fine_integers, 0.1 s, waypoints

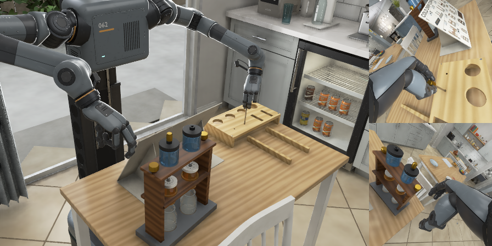R 531 -285 371, 0 0 -100, 91 42 0, 73, tips 17 2 123, 28 91 124, 6 92 124, -13 40 66. L 339 522 160, 1 0 -100, -59 81 0, 9, tips 17 -32 123, 25 -60 124, 6 -57 125, -13 -41 59. Base. Camera 1259 -703 937, -64 58 -51, 66 75 3
53107,-28478,37122,16896,26432,-39,7295,1698,204,12347,2763,9119,12444,560,9180,12441,-1310,4007,6634,33878,52225,16007,-9783,29787,7,935,1748,-3244,12326,2465,-5966,12444,560,-5692,12460,-1330,-4062,5888,0,0,0

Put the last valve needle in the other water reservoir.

53116,-28423,37216,17033,26333,-30,7273,1642,184,12346,2761,9139,12443,560,9160,12440,-1320,3997,6633,34069,52103,19394,-9786,29809,-12,0,1848,-4744,11826,2365,-5265,12243,560,-4892,12060,-1324,-4134,5762,-2,10,-3
